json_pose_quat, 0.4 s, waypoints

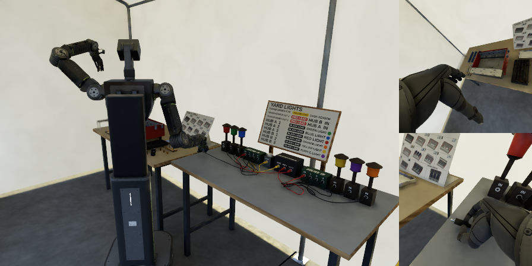R 349 -436 848, 37 34 -87, 68 -73 0, 3, tips 14 27 90, 15 47 91, 6 38 53, -8 36 47, -18 34 44. L 480 305 1461, 0 0 -100, -100 0 0, 81, tips 13 10 103, 18 -89 104, 3 -90 105, -11 -90 102, -24 -88 86. Base. Camera -1594 -352 1570, 96 -4 -28, -4 -100 0
{"right": {"position": [0.349, -0.436, 0.848], "rotation": [0.094, -0.899, -0.354, -0.241], "gripper": 0.003, "thumb": [0.014, 0.027, 0.090], "index": [0.015, 0.047, 0.091], "middle": [0.006, 0.038, 0.053], "ring": [-0.008, 0.036, 0.047], "little": [-0.018, 0.034, 0.044]}, "left": {"position": [0.480, 0.305, 1.461], "rotation": [0.001, 0.707, -0.707, 0.000], "gripper": 0.081, "thumb": [0.013, 0.010, 0.103], "index": [0.018, -0.089, 0.104], "middle": [0.003, -0.090, 0.105], "ring": [-0.011, -0.090, 0.102], "little": [-0.024, -0.088, 0.086]}, "base": [0.000, 0.000, 0.000]}

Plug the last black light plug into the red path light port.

{"right": {"position": [0.360, -0.435, 0.847], "rotation": [0.091, -0.903, -0.344, -0.241], "gripper": 0.000, "thumb": [0.015, 0.034, 0.087], "index": [0.017, 0.041, 0.088], "ring": [-0.009, 0.036, 0.047]}}
